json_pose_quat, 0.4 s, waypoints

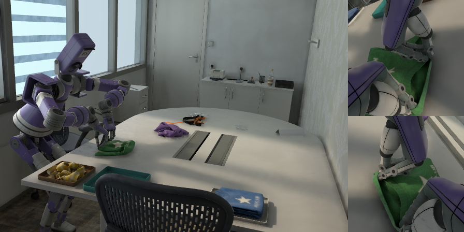R 372 -47 38, -11 -10 -99, 75 65 -15, 0, tips 13 39 125, 17 53 126, 3 50 125, -12 47 121. L 367 62 39, -11 10 -99, -75 64 15, 0, tips 14 -50 124, 26 -49 125, 4 -53 125, -13 -47 122. Base. Camera 1371 -1860 782, -27 93 -26, 95 30 6
{"right": {"position": [0.372, -0.047, 0.038], "rotation": [0.029, -0.416, -0.907, 0.067], "gripper": 0.000, "thumb": [0.013, 0.039, 0.125], "index": [0.017, 0.053, 0.126], "middle": [0.003, 0.050, 0.125], "ring": [-0.012, 0.047, 0.121]}, "left": {"position": [0.367, 0.062, 0.039], "rotation": [0.029, 0.418, -0.906, -0.067], "gripper": 0.000, "thumb": [0.014, -0.050, 0.124], "index": [0.026, -0.049, 0.125], "middle": [0.004, -0.053, 0.125], "ring": [-0.013, -0.047, 0.122]}, "base": [0.000, 0.000, 0.000]}

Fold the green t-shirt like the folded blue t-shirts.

{"right": {"position": [0.351, -0.047, 0.039], "rotation": [0.035, -0.404, -0.910, 0.081], "thumb": [0.017, 0.066, 0.113], "index": [0.019, 0.037, 0.120], "middle": [0.004, 0.044, 0.122], "ring": [-0.012, 0.047, 0.122]}, "left": {"position": [0.348, 0.061, 0.038], "rotation": [0.034, 0.405, -0.910, -0.079], "thumb": [0.018, -0.071, 0.114], "index": [0.019, -0.035, 0.119], "middle": [0.005, -0.047, 0.122]}}
